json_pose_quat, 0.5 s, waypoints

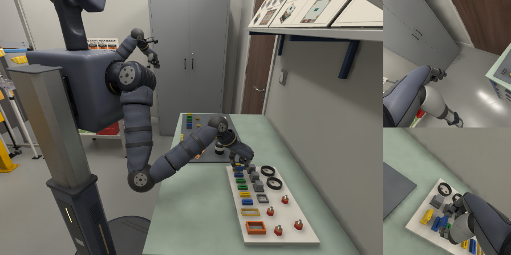R 186 -595 69, 0 0 -100, 40 -92 0, 13, tips 14 26 124, 15 65 125, 6 45 62, -10 43 56, -22 42 51. L 616 70 340, 0 0 -100, -100 0 0, 96, tips 15 12 123, 21 -106 124, 4 -106 125, -13 -107 122, -28 -104 102. Base. Camera -479 -664 572, 82 35 -45, 39 -92 0
{"right": {"position": [0.186, -0.595, 0.069], "rotation": [0.001, 0.979, 0.206, 0.002], "gripper": 0.013, "thumb": [0.014, 0.026, 0.124], "index": [0.015, 0.065, 0.125], "middle": [0.006, 0.045, 0.062], "ring": [-0.010, 0.043, 0.056], "little": [-0.022, 0.042, 0.051]}, "left": {"position": [0.616, 0.070, 0.340], "rotation": [0.000, 0.707, -0.707, 0.000], "gripper": 0.096, "thumb": [0.015, 0.012, 0.123], "index": [0.021, -0.106, 0.124], "middle": [0.004, -0.106, 0.125], "ring": [-0.013, -0.107, 0.122], "little": [-0.028, -0.104, 0.102]}, "base": [0.000, 0.000, 0.000]}

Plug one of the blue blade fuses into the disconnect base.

{"right": {"position": [0.189, -0.596, 0.065], "rotation": [0.001, 0.981, 0.193, 0.006], "gripper": 0.000, "thumb": [0.015, 0.042, 0.120], "index": [0.018, 0.050, 0.121], "ring": [-0.011, 0.042, 0.056]}, "left": {"position": [0.615, 0.070, 0.340]}}
